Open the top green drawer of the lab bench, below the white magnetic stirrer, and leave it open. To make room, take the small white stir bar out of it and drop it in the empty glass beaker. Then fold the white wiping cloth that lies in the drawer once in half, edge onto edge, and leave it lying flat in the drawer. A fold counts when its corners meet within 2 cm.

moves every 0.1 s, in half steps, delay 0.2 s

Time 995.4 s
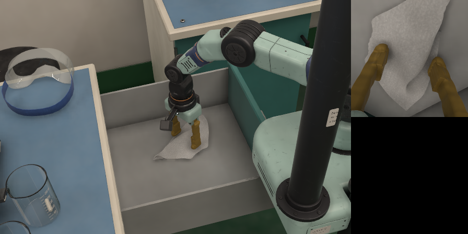C545 R491718450500600497427502569057e524628429

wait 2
R500504500502500501500
R501504498503500499507
R504504497
R506502496500500500513
R507502494
R505504494500500500519
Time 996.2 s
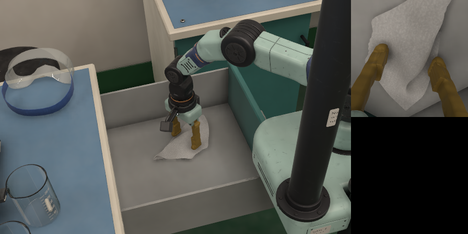C545 R491718450501600499427501569057e524627428

R505504494
R504502495500500500506
R506502496
R506502496500500500506
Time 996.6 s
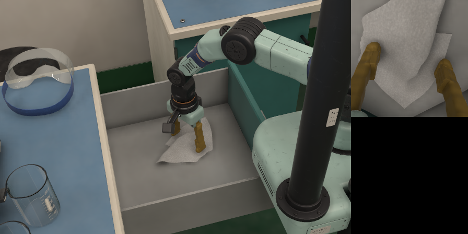C545 R492718449500600499427501569076e524626428

R507502494
R505502494500500500506
R504502495
R504502495500500500506
